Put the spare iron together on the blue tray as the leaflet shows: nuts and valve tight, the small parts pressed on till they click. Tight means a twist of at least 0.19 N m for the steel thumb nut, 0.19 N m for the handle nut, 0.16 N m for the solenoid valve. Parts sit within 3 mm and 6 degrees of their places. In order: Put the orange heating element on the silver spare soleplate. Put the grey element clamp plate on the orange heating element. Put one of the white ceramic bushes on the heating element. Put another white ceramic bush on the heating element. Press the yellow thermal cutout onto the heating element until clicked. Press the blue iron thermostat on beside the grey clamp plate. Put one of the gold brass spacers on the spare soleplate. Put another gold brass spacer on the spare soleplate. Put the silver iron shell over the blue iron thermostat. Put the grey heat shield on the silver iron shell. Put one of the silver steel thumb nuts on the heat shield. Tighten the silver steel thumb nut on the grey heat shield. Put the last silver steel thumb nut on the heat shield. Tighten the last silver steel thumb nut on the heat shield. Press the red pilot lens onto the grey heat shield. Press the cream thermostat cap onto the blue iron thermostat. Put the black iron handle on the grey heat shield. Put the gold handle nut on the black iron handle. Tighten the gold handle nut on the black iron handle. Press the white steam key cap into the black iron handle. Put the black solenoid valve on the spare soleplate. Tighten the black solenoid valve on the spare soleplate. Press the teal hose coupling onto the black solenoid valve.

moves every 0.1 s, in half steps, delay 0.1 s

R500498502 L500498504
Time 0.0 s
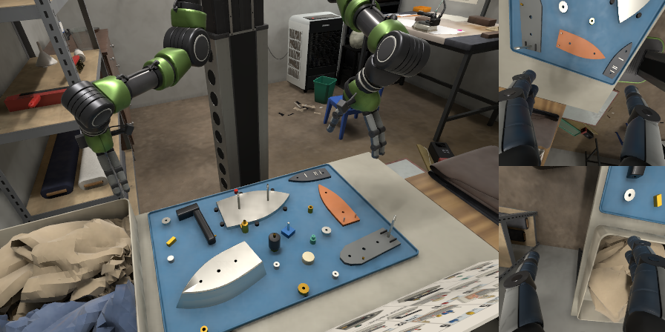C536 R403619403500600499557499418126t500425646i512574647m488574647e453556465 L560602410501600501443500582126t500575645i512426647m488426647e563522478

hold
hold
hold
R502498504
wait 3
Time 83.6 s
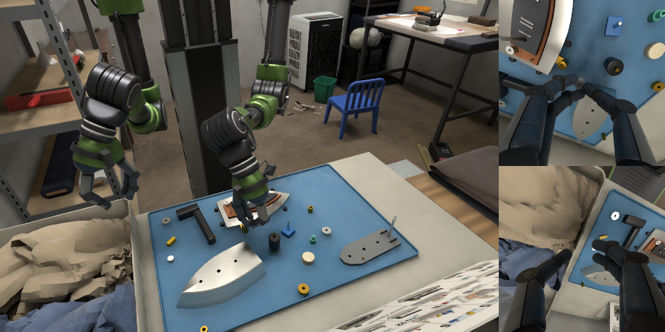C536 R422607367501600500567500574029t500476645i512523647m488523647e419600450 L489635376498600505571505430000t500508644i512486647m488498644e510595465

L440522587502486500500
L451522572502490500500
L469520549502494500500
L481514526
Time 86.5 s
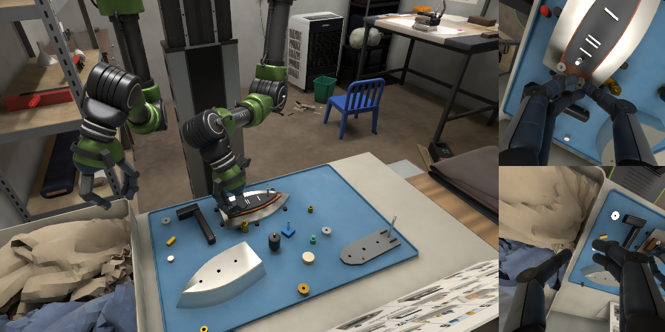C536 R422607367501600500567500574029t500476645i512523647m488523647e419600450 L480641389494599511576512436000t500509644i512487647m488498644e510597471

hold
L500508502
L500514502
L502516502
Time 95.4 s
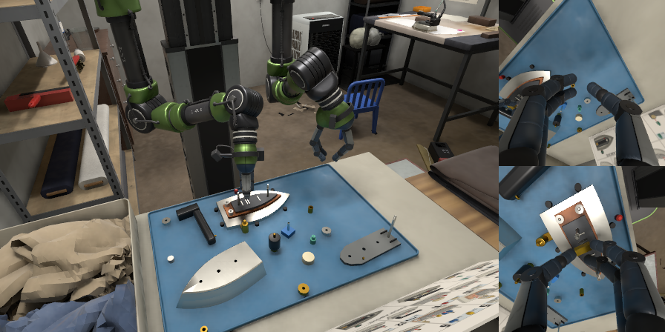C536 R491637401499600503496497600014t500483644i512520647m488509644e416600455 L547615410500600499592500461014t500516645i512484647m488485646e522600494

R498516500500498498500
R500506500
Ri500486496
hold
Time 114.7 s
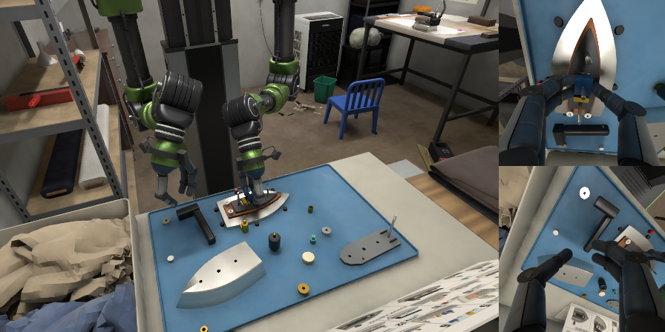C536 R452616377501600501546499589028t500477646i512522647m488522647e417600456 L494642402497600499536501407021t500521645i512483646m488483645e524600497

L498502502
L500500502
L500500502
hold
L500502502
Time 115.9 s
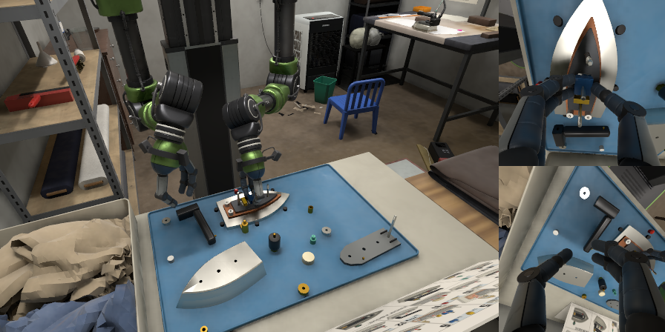C536 R452616377501600501546499589028t500477646i512522647m488522647e417600456 L494642402497600499536501407021t500521645i512483646m488483645e524600498

hold
L500506502
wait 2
L500500502500500500500
hold
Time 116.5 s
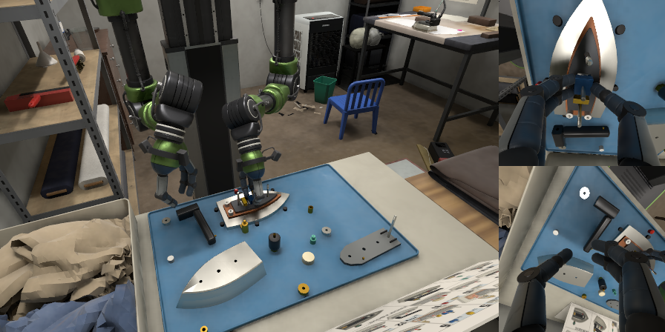C536 R452616377501600501546499589028t500477646i512522647m488522647e417600456 L494642402497600499536500407021t500521645i512483646m488482646e524600498

hold
hold
L500498502
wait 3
Lt500492498i500507498m500506499
R500500502 Lt500498499i500502499m500502499
Lt500501500i500499500m500499500
L500500502t500502500i500498500m500498500
Lt500502500i500498500m500498500
hold
Li500499500
Lt500501500
R496498500498498500500 L500494502
R483496492498492500500 L500476500t500501500
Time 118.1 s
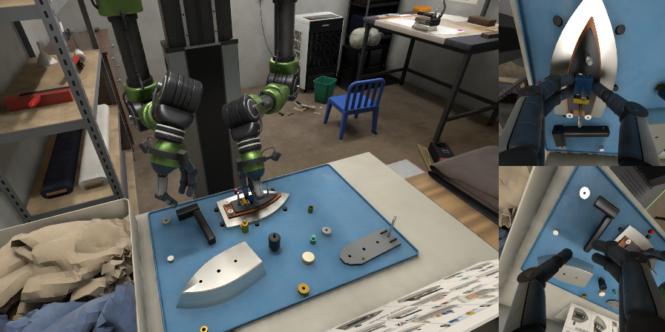C536 R452616377501600501546499589028t500477646i512522647m488522647e417600456 L494642402497600499536500407027t500524645i512481646m488480646e524600498

R465494483500486500500 L504452498502498502500i500497500m500499500
R446494473500478500500 L514424497t500499500m500498500
R437494468500474500500 L533412493502496500500t500499500i500497500
R444494473498476500500 L567434488502494498500m500498500
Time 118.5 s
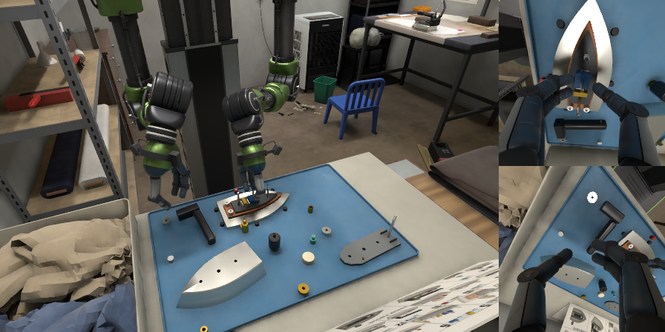C536 R446616374501600501537499593028t500477646i512522647m488522647e417600457 L496633402496600500537501407029t500524645i512478646m488479646e523600495

R460494480498482500500 L600470483502492498500t500501500
R479496490 L622504481504492500500t500501500
L630520480504492500500
L627536478502492498500
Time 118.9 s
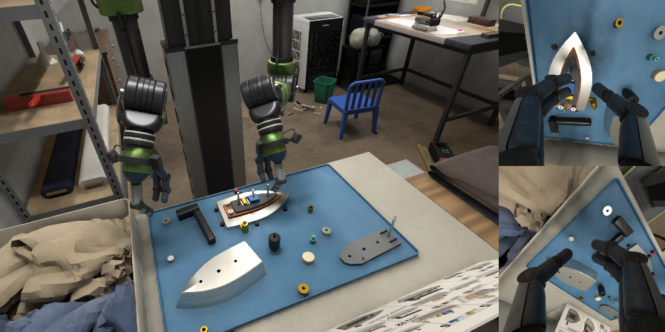C536 R439615370502600500528499596028t500477646i512522647m488522647e417600458 L513628398496600502541503409030t500525645i512477646m488477646e522600495

L613548476502492498500
L584562482502494498500
L555566489500494498500
L526554496
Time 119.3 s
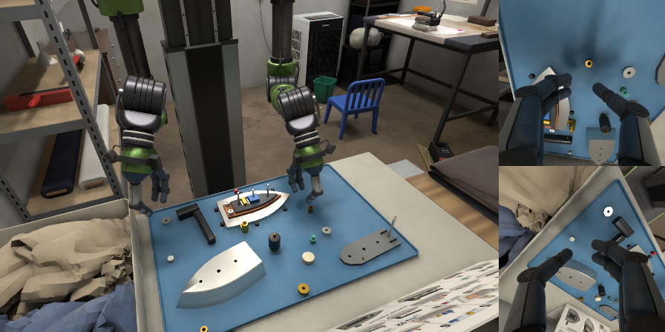C536 R439615370502600500528499596028t500477646i512522647m488522647e417600458 L531637395496600504545505411030t500525645i512477646m488477646e522600493

L510534501
hold
L500504502
hold
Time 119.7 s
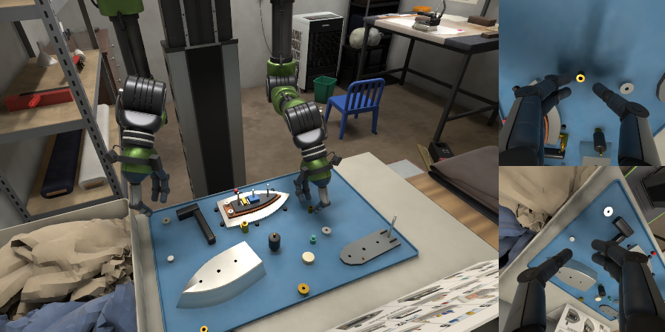C536 R439615370502600500528499596028t500477646i512522647m488522647e417600458 L534643394497600503546504411030t500525645i512477646m488477646e522600494

hold
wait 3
L500508504t500496500i500504500m500504500
L497516506
L497522506t500496500i500504500
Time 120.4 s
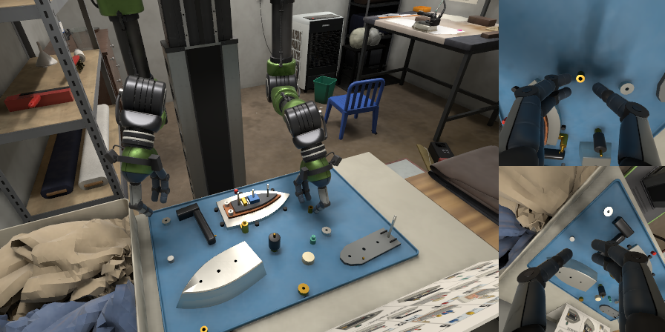C536 R439615370502600500528499596028t500477646i512522647m488522647e417600458 L534644394497600503546504411027t500523645i512479646m488479646e522600495

L497522506t500499500i500501500m500499500
L500518504t500496499i500503499m500502500
L500512502500502500500t500498500i500502500
Lt500497499i500502499
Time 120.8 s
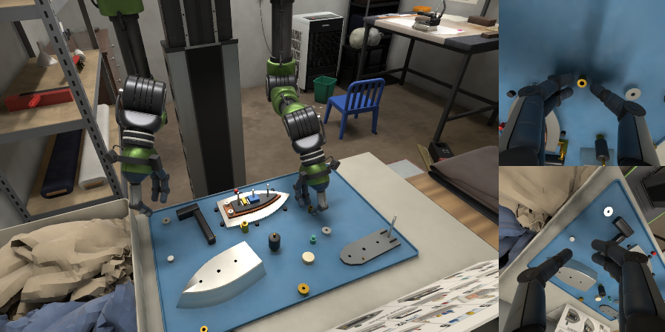C536 R439615370502600500528499596028t500477646i512522647m488522647e417600458 L533648395497600503546504411021t500519645i512482646m488481646e522600495

Lt500493498i500506499m500506499
Lt500499500i500501500m500501500
Lt500496499i500503499m500503499
Lt500504502i500497501m500498501
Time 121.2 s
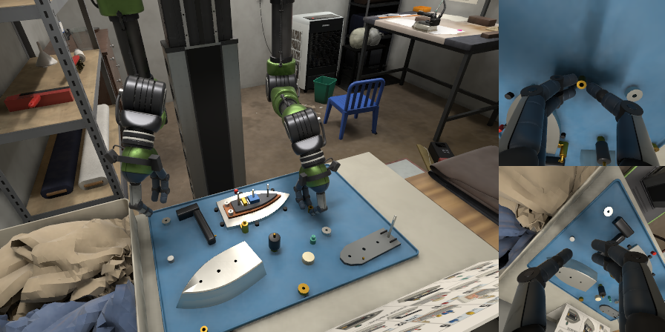C536 R439615370502600500528499596028t500477646i512522647m488522647e417600458 L533648395497600503545504411015t500516645i512484646m488484646e522600495

Lt500499501i500502501m500502501
Lt500499501m500503501
Lt500496501i500504501
Lt500496500i500505500m500505500
Lt500496500i500505500m500505500
Lt500499500i500501500m500505500
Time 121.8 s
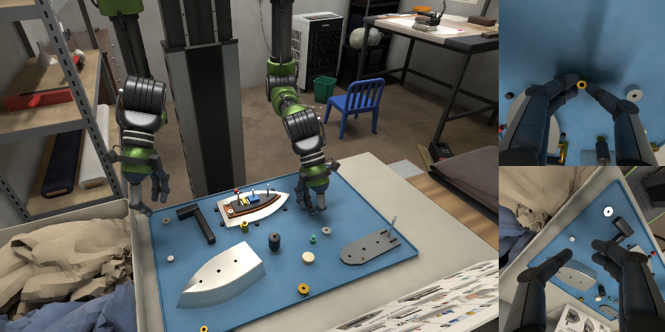C536 R439615370502600500528499596028t500477646i512522647m488522647e417600458 L533648395497600503545504411007t500513646i512488647m488489647e522600495

Lm500505500
Lm500505500
Lt500496498i500505498m500501499
Lt500492497i500508497m500503498
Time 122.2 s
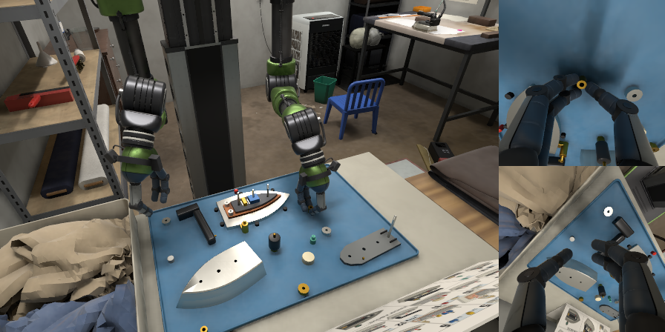C536 R439615370502600500528499596028t500477646i512522647m488522647e417600458 L533648395497600503545504411005t500513646i512488647m488494647e522600495

Lt500489495i500511496m500505497
hold
L498496502
L496482502t500493497i500512495
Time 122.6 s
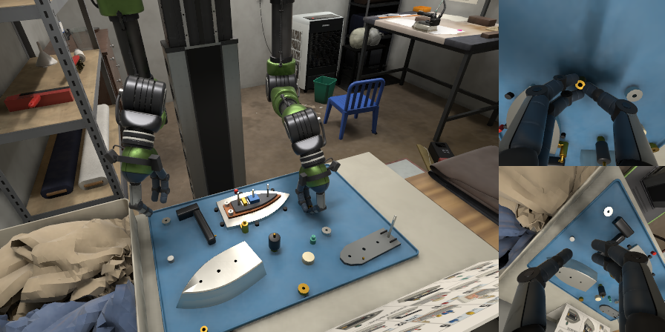C536 R439615370502600500528499596028t500477646i512522647m488522647e417600458 L533648395497600503545504411000t500509644i512487647m488498644e522600495

L488464501500498500500i500513495
L463444505500494500500
L433434506502488498500
L403434507502484498500
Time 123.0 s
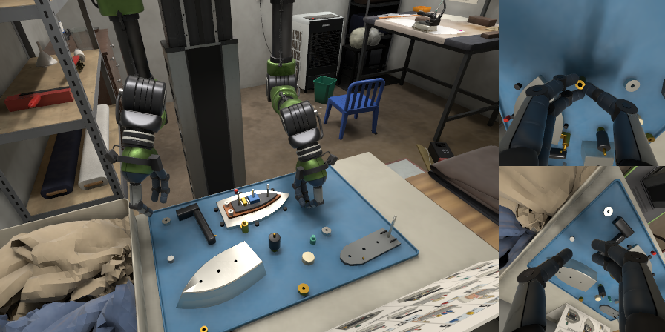C536 R439615370502600500528499596028t500477646i512522647m488522647e417600458 L526639395498600503549504413000t500509644i512487647m488498644e522600494

L385440503502482498500
L375450502504482500500
L371456504504480500500
L369462506504480500500
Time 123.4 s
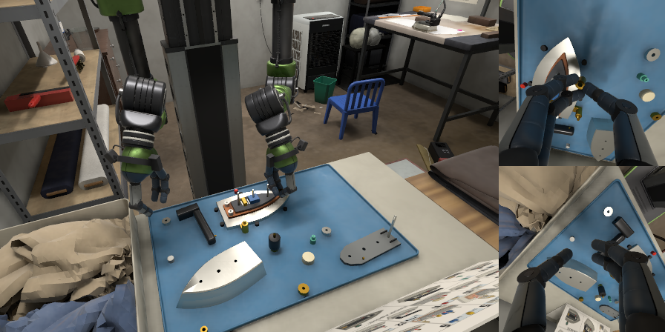C536 R439615370501600500528499596028t500477646i512522647m488522647e417600458 L505630396498600505559505419000t500509644i512487647m488498644e520600488

L369466510504480500500
L383478509502484500500
L407494509502486500500
L443508507
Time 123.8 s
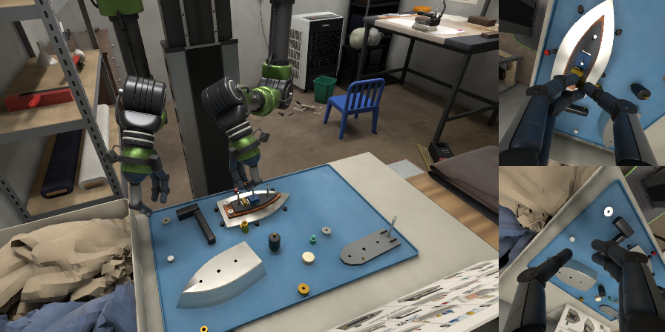C536 R439615370502600500528499596028t500477646i512522647m488522647e417600458 L487627397498600505566505425000t500509644i512487647m488498644e515599480

L473512506
L494510503t500494498i500514494
L500504502
hold
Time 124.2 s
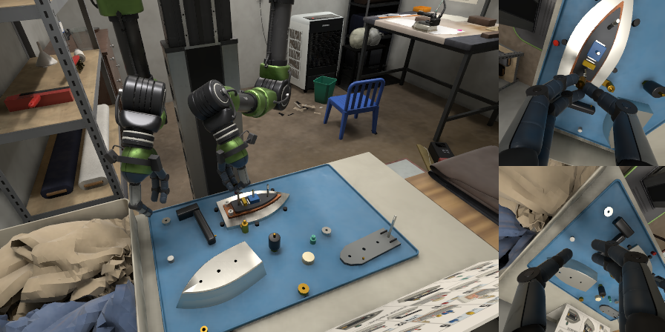C536 R439615370502600500528499596028t500477646i512522647m488522647e417600458 L483629397498600506567506426000t500510644i512488647m488498644e514599479

hold
hold
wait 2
L506502501504500504500
L510504497507500507500
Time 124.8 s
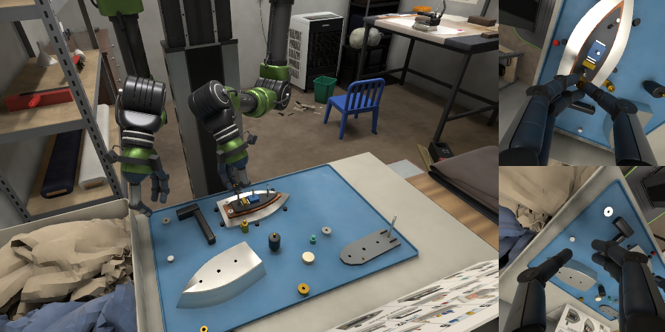C536 R439615370502600500528499596028t500477646i512522647m488522647e417600458 L483629397497600506567506426000t500510644i512488647m488498644e514599479

L510504497
L506500499504500504500
hold
hold
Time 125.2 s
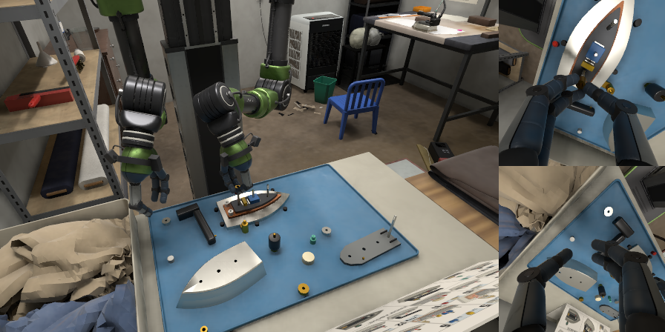C536 R439615370502600500528499596028t500477646i512522647m488522647e417600458 L485629397494599510567511427000t500510644i512488647m488498644e514599478

hold
hold
L500500502
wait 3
L500500502500500498500
L498502502
L498504502
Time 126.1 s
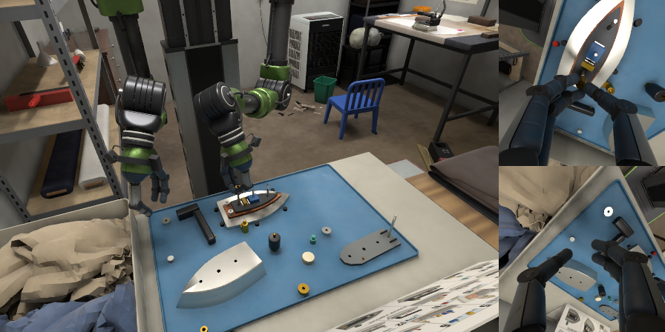C536 R439615370502600500528499596028t500477646i512522647m488522647e417600458 L485630397494599510567511427000t500510644i512488647m488498644e514599478

L500506500500500498500
L500506500
L500506500
hold
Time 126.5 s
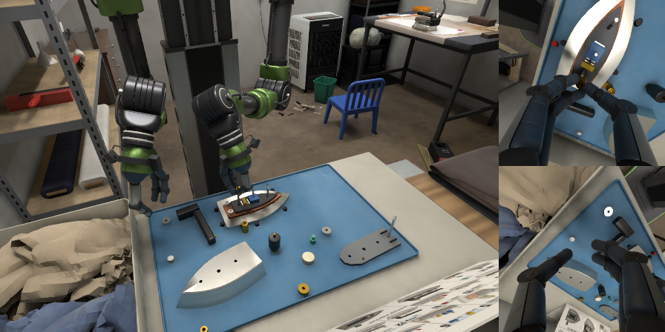C536 R439615370502600500528499596028t500477646i512522647m488522647e417600458 L484631396495599510567511427000t500510644i512488647m488498644e514599477

L502502502
hold
hold
hold
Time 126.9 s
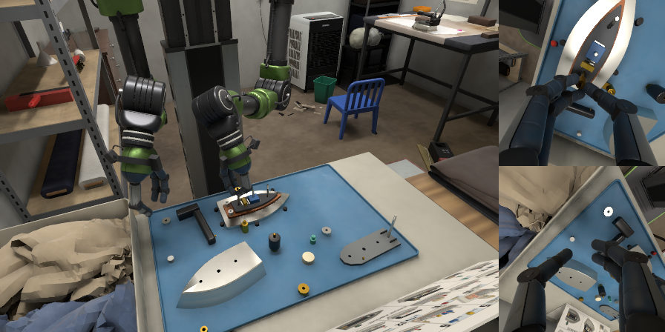C536 R439615370502600500528499596028t500477646i512522647m488522647e417600458 L484631396495599510567510427000t500510644i512488647m488498644e514599478

hold
L500504502
L500508500
L500512502
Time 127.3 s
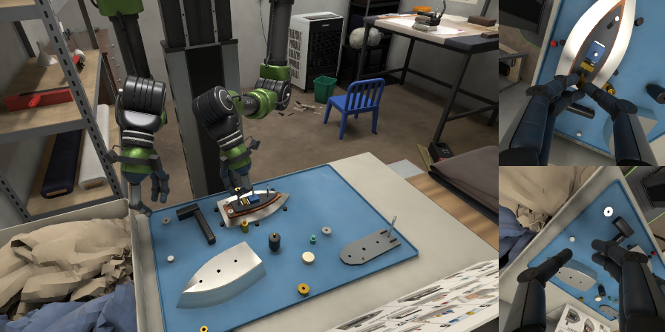C536 R439615370502600500528499596028t500477646i512522647m488522647e417600458 L484632396495599510567510427000t500510644i512488647m488498644e514599478

L500512502
L500512502
L500510502
L502506502
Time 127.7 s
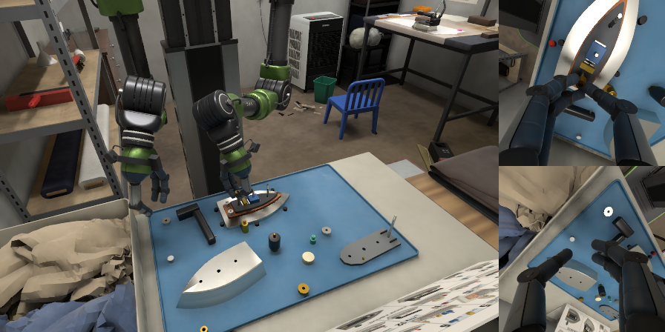C536 R439615370502600500528499596028t500477646i512522647m488522647e417600458 L484634396495599510567511427000t500510645i512488647m488498644e514599478

hold
hold
hold
L500510500t500494498i500514493
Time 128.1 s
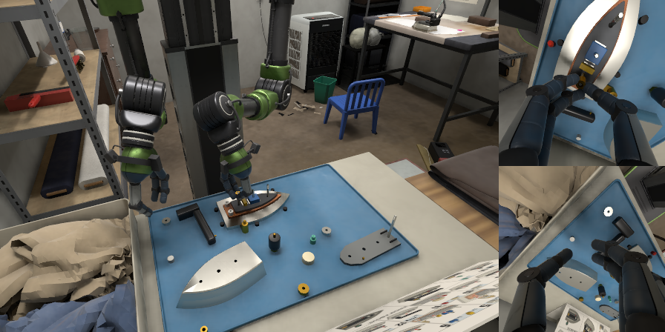C536 R439615370502600500528499596028t500477646i512522647m488522647e417600458 L484635396495599510567510427000t500510645i512488647m488498644e514599478

L500520500
L500528500
L500528500
R500500502 L502524500
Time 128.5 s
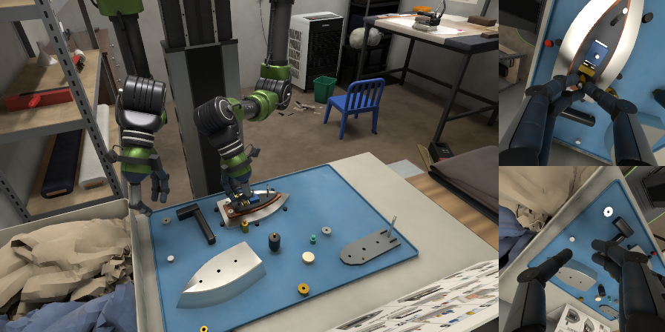C536 R439615370502600500528499596028t500477646i512522647m488522647e417600458 L484639396495599510567511427000t500510645i512488646m488498644e514599479

L502518500
L502514500
L500510500
hold
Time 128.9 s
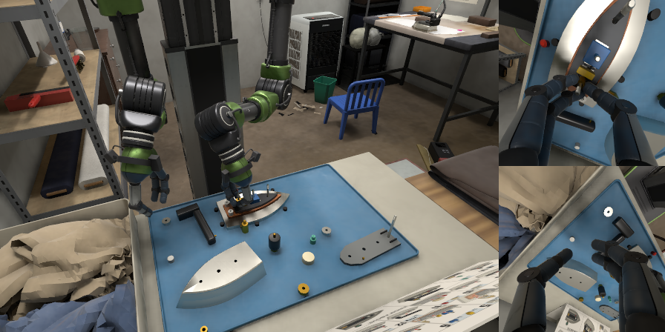C536 R439615370502600500528499596028t500477646i512522647m488522647e417600458 L484642396495599510567511427000t500509645i512487647m488498644e515599479

hold
hold
L500500502
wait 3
Rt500502500i500498500m500499500 Lt500497499i500509497
Rt500504499i500497499m500496499 Lt500499500i500502500
Rt500502500i500498500m500498500 Lt500501500i500499500m500499500
Rt500502500m500498500 Lt500503500i500498500m500497500
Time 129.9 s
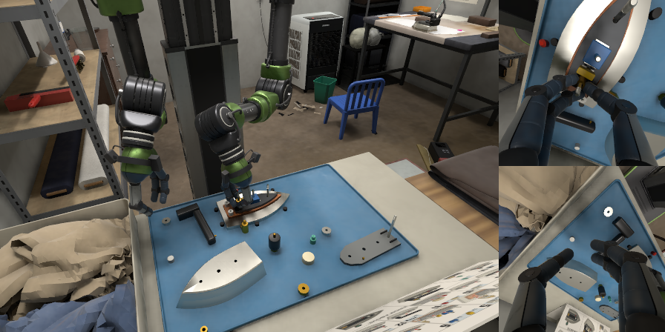C536 R439615370502600500528499596023t500480645i512520646m488520646e417600458 L484642396495599510567510427001t500510645i512486647m488498644e515599479

Rt500506498i500496499m500496499 Lt500504500i500497499m500495500
Rt500501500i500501500m500499500 Lt500504500i500497499
Rt500504499i500497499m500497499 Lt500502500
Rt500498501i500500501m500500501 Lt500501500i500499500m500494501
